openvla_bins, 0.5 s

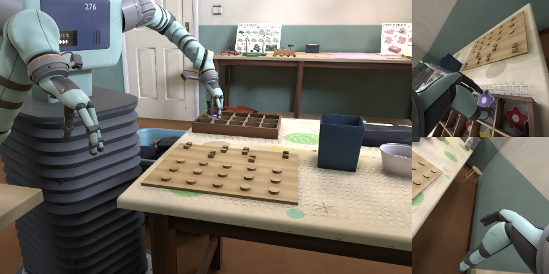R -218 6 579, 0 95 32, 77 21 -61, 81, tips 13 -10 103, 18 89 104, 3 89 105. L 30 -79 1146, 0 95 32, -53 -27 80, 22, tips 13 -16 105, 13 -63 105, 6 -38 53. Base. Camera 364, 0 -95 -32

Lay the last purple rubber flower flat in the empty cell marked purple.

128 128 128 128 128 128 255 128 128 128 128 128 128 128 128 128 127 103 202 129 125 126 23 128 128 128 128 128 128 128 128 128 128 128 128
